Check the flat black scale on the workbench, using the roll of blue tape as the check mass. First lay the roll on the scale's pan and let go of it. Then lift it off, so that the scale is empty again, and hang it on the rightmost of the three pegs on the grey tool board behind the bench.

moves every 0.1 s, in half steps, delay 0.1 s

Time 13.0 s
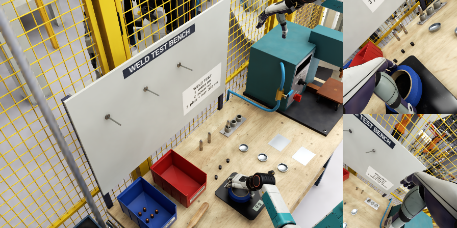C546 R584683536500600500428500569093t515490622i521603619m504605623r487605619l472601598e677669518 L555845457500600500572500431093t516512622i522392617m504393622r488394619l472401600e590787360

L500506500
L500506500
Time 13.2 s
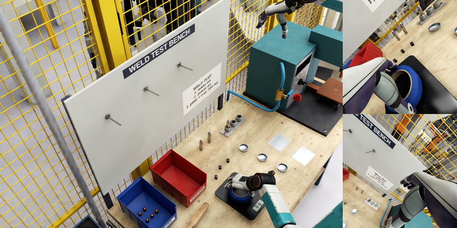C546 R584683536500600500428500569093t515490622i521603619m504605623r487605619l472601598e677669518 L555846457500600500572500431093t516512622i522392617m504393622r488394619l472401600e590787360

L500504500m501513502r501508502
L501504499
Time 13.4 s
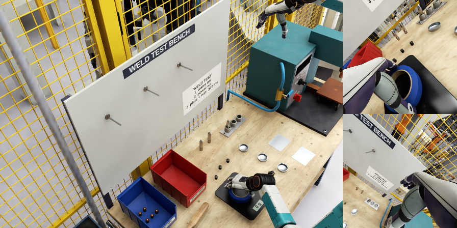C546 R584683536500600500428500569093t515490622i521603619m504605623r487605619l472601598e677669518 L555847457500600500572500431093t516512622i522392617m504393622r488394619l472401600e591787360

L501504499
L500502500
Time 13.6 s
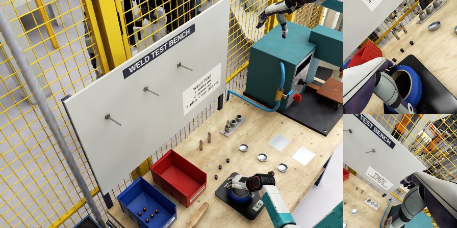C546 R584683536500600500428500569093t515490622i521603619m504605623r487605619l472601598e677669518 L555848457500600500572500431093t516512622i522392617m504393622r488395619l472401600e591787360

L500502500
L500504500t495477501r501508502
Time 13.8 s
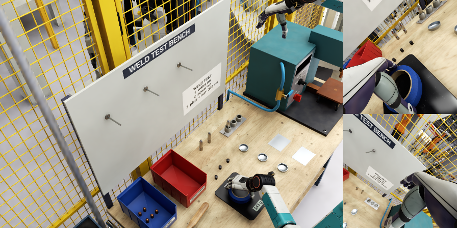C546 R584683536500600500428500569093t515490622i521603619m504605623r487605619l472601598e677669518 L555848457500600500572500431093t516512621i522392617m504393622r488395619l472401600e591787360

L500498500
hold
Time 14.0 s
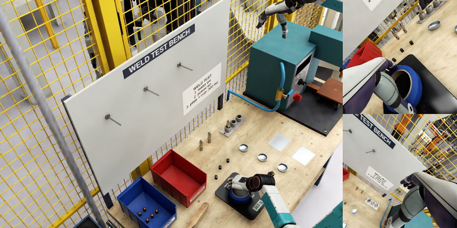C546 R584683536500600500428500569093t515490622i521603619m504605623r487605619l472601598e677669518 L555848457500600500572500431093t516512621i522392617m504393622r488395619l472401600e591787360

hold
hold
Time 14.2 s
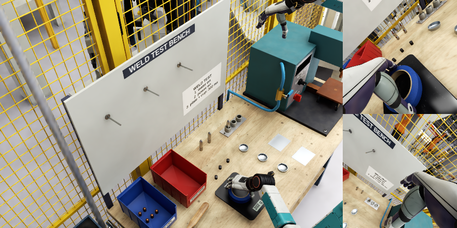C546 R583683536500600500428500569093t515490622i521603619m504605623r487605619l472601598e677669518 L555847457500600500572500431093t515512621i522392617m504393622r488395619l472401600e591787360

hold
hold
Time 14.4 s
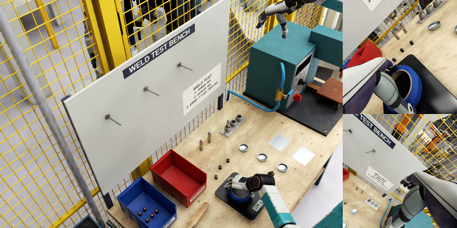C546 R584683536500600500428500569093t515490622i521603619m504605623r487605619l472601598e677669518 L555847457500600500572500431093t515512621i522392617m504393622r488395619l472401600e591787360

L501500499t498484502i498514504m501509502r501506502
Lt499495501i500504502m500503501r500502501
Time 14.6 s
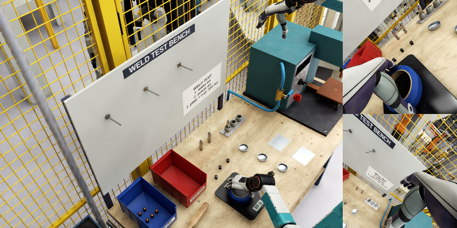C546 R584683536500600500428500569093t515490622i521603619m504605623r487605619l472601598e677669518 L555848457500600500572500431093t515512621i522392617m504393622r488395619l472401600e591787360

Lt500501500i500499500m500499500r500499500
Lm500499499l500499499
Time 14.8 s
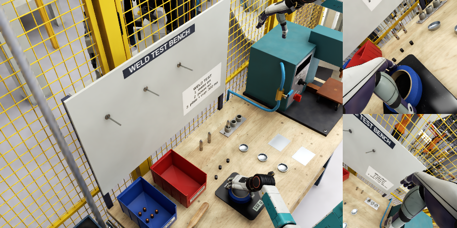C546 R584683536500600500428500569093t515490622i521603619m504605623r487605619l472601598e677669518 L555848457500600500572500431093t516513621i522391617m504392622r488395619l472401600e591787360

Lt500500499i500499499m500499499r500499500l500498499
Lt499500499m500499499
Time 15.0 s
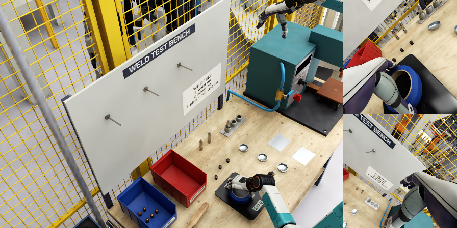C546 R584683536500600500428500569093t515490622i521603619m504605623r487605619l472601598e677669518 L555848457500600500572500431093t516514621i522390617m504391622r488393619l472401600e591787360

Lt499502498i500495497m500497498r500497498l500496498
Lt499506496i500493495m500494496r500491494l500494496
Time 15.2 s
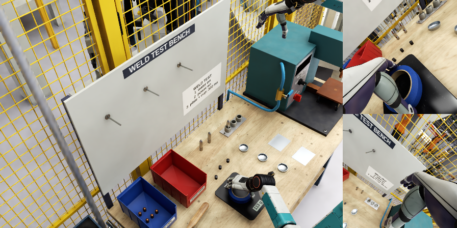C546 R584683536500600500428500569093t515490622i521603619m504605623r487605619l472601598e677669518 L555848457500600500572500431093t516515620i522389616m504390621r488392619l471399599e591787360

Lt499510494i499492494m500492494r500484490l500489492
Lt499511495i499494494m500491493r500487491l499488490
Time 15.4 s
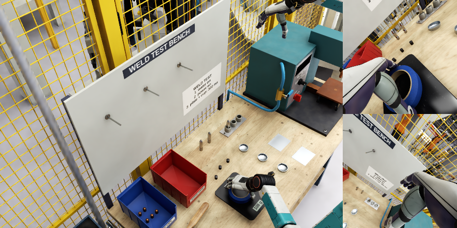C546 R584683536500600500428500569093t515490622i521603619m504605623r487605619l472601598e677669518 L555848457500600500572500431093t515518618i522385613m504387619r487388615l471396597e591787360

Lt499510494i499492493m500491493r500490492l498488489
Lt500510492i500491492m500489491r500493493l498489488
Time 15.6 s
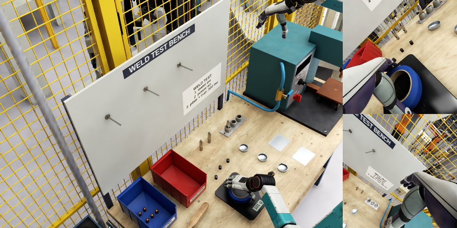C546 R584683536500600500428500569093t515490622i521603619m504605623r487605619l472601598e677669518 L555848457500600500572500431093t514525615i521381610m504381614r487378609l471387590e591787360

Lt501510491i500490490m500488490r500492492l498490488
Li500493493m500491492r500492493
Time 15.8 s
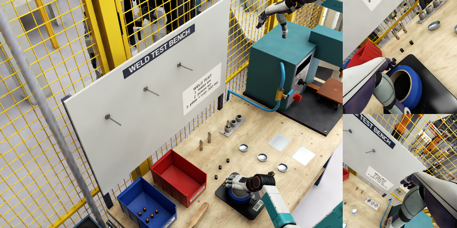C546 R584683536500600500428500569093t515490622i521603619m504605623r487605619l472601598e677669518 L555848457500600500572500431093t513532611i521375605m504375609r487374605l470381583e591787360

Lt501504496l499497495
hold
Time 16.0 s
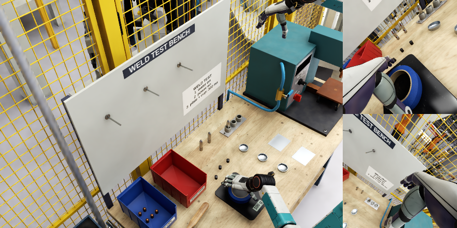C546 R584683536500600500428500569093t515490622i521603619m504605623r487605619l472601598e677669518 L555848457500600500572500431093t515536605i521370599m504368603r487368600l468376577e591787360

hold
hold
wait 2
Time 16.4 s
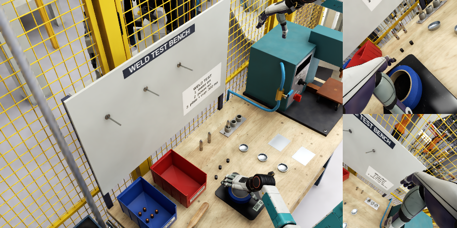C546 R584683536500600500428500569093t515490622i521603619m504605623r487605619l472601598e677669518 L555848457500600500572500431093t515537605i521370599m504368603r487367599l468376576e591787360

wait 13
Lt500498501i500502502m500503502r500503503l501502503
Lt500495503i500506505m500506505r500507506l502504506
Lt500491506i500509508m500509508r500510508l502507509
Lt501491508i500511509m500511509r500511509l503508509
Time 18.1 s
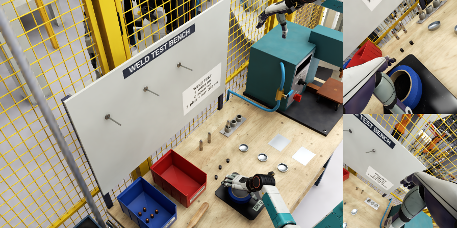C546 R584683536500600500428500569093t515490622i521603619m504605623r487605619l472601598e677669518 L555848457500600500572500431093t514534607i521373602m504372606r487372603l469379580e591787360

Lt501488508i500511509m500511509r500511509l502509509
Lt500489507i500511508m500511508r500511508l501510509
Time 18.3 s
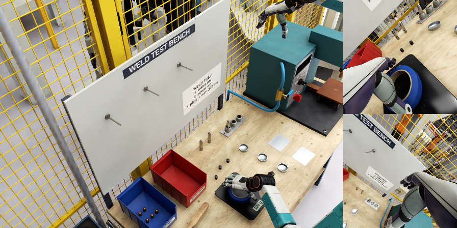C546 R584683536500600500428500569093t515490622i521603619m504605623r487605619l472601598e677669518 L555848457500600500572500431093t515528612i521380608m504378612r487378609l471384586e591787360

Lt500489506i500511508m500511508r500511507l501509508
Lt500497504i500512507m500512507r500511507l500508507
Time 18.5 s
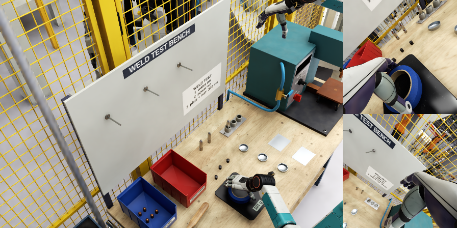C546 R584683536500600500428500569093t515490622i521603619m504605623r487605619l472601598e677669518 L555848457500600500572500431093t515522616i521386613m504385617r487385614l471390592e591787360

Lt500506498i500510505m500511505r500511505l500508506
Lt500500499i500504501m500500499r500503502l500504502
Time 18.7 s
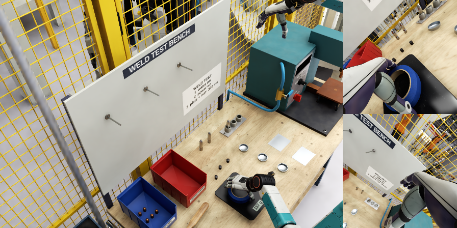C546 R584683536500600500428500569093t515490622i521603619m504605623r487605619l472601598e677669518 L555847457500600500572500431093t515518619i521392617m504392621r487391618l472395596e591787360

Lt501486505i500507501m500500498
Lt502474508i500510501m500502498
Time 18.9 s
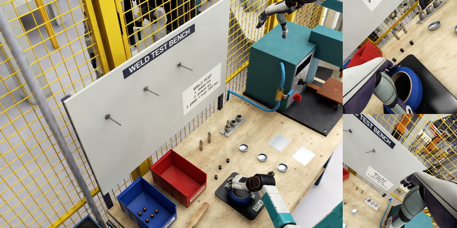C546 R584683536500600500428500569093t515490622i521603619m504605623r487605619l472601598e677669518 L555847457500600500572500431093t515521618i521396618m504394621r488395619l472398598e591787360

Lt501473506i500514504m500508502r500503500l500502501
Lt500472502i499519505m500512504r500507500l500504503
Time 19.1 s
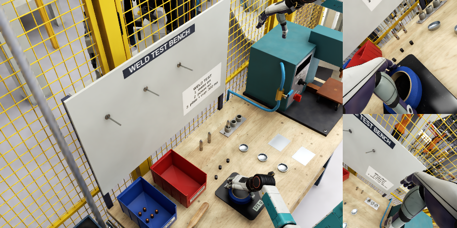C546 R584683536500600500428500569093t515490622i521603619m504605623r487605619l472601598e677669518 L555847457500600500572500431093t516515621i521396618m504394620r487393619l472397598e591787360

Li499521506r500508501l500505503
Lt499473502i499522505m501512503r500505501l500504502
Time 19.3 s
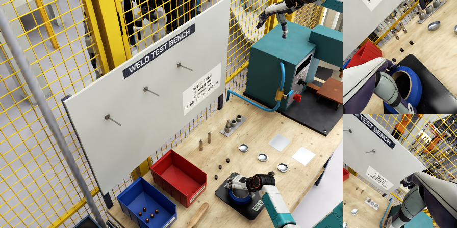C546 R584683536500600500428500569093t515490622i521603619m504605623r487605619l472601598e677669518 L555847457500600500572500431093t516513621i522395619m503395622r487397619l472401600e591787360

Li499523505m501512502r501505501
hold
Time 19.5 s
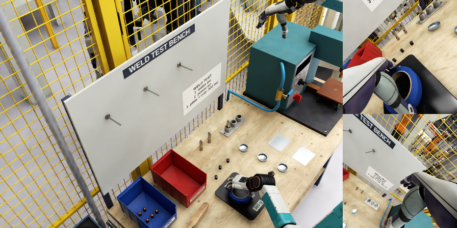C546 R584683536500600500428500569093t515490622i521603619m504605623r487605619l472601598e677669518 L555847457500600500572501431093t516513621i522395619m504395622r487397619l472403601e591787360

L500496500
L501488499
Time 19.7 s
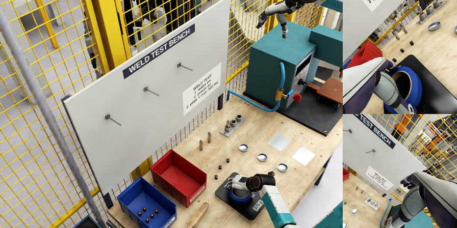C546 R584683536500600500428500569093t515490622i521603619m504605623r487605619l472601598e677669518 L555847457500600500572501431093t517513621i522396619m504395623r487398619l472403601e591787360

L500476500
L500462500t497474502r500505501
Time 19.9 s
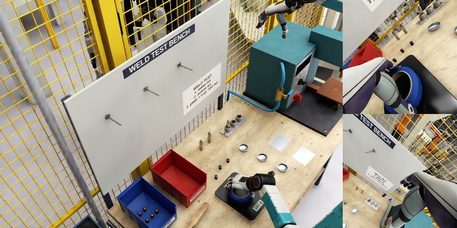C546 R583683536500600500428500569093t515490622i521603619m504605623r487605619l472601598e677669518 L555846457500600500572500431093t517513621i522396619m504395623r488398619l472403601e590787360

L499446501501500501500
L499434501504500504500
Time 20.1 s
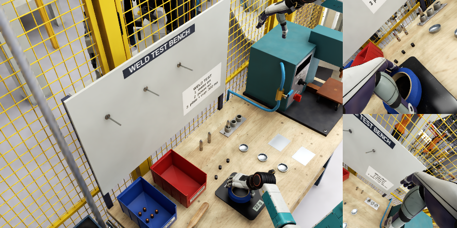C546 R584683536500600500428500569093t515490622i521603619m504605623r487605619l472601598e677669518 L555841457500600500572500431093t517512621i522398620m503395623r487397619l472403601e589786359

L500424503507500507500t496476502i498519504r501506502
L501420504510500510500t496478502i498518504m502511502
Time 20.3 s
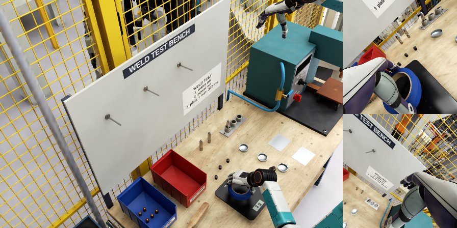C546 R583683536500600500428500569093t515490622i521603619m504605623r487605619l472601598e677669518 L555833458498600502572503431093t517512621i522398620m503395623r487398619l472403601e588785357

L500418506511500511500t496479501
L501418507513500513500t497480501i498516503m502510501r501505501
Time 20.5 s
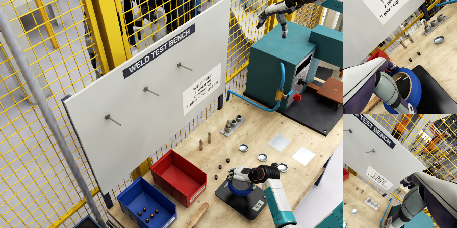C546 R584683536500600500428500569093t515490622i521603619m504605623r487605619l472601598e677669518 L554825458494600507572509431093t516513621i522399620m503395623r487398619l472403601e588784356

L499418507513500516500m502509501e489490491
L497418508514500517500t497481501
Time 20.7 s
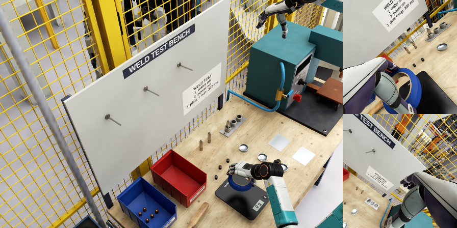C546 R584683536500600500428500569093t515490622i521603619m504605623r487605619l472601598e677669518 L554816459488599511572516432093t516513621i522399620m504395623r487398619l472403601e587783355

L497418511517500517500
L497418514517500517500
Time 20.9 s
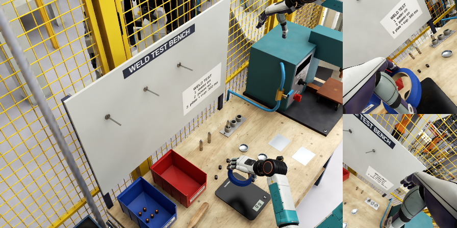C546 R583683536500600500428500569093t515490622i521603619m504605623r487605619l472601598e677669518 L554806461482597517570525433093t516513621i522399620m504395623r487398619l472403601e586783355

L496418516517500517500
L496420516518500518500r501506502
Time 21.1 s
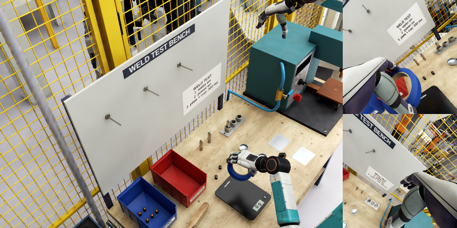C546 R584683536500600500428500569093t515490622i521603619m504605623r487605619l472601598e677669518 L553798462476594523568533435093t516513621i522399620m504395623r487398619l472403601e586783355

L494422517520500520500e491498508
L494422520520500520500
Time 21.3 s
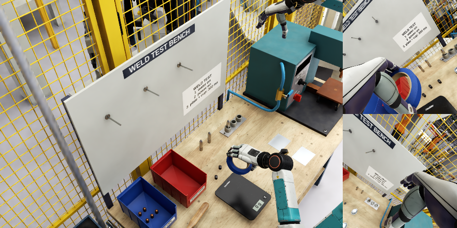C546 R584683536500600500428500569093t515490622i521603619m504605623r487605619l472601598e677669518 L552789464469590529566543438093t516513621i522399620m504395623r487398619l472403601e585783356

L494422520518500521500
L493424521518500521500
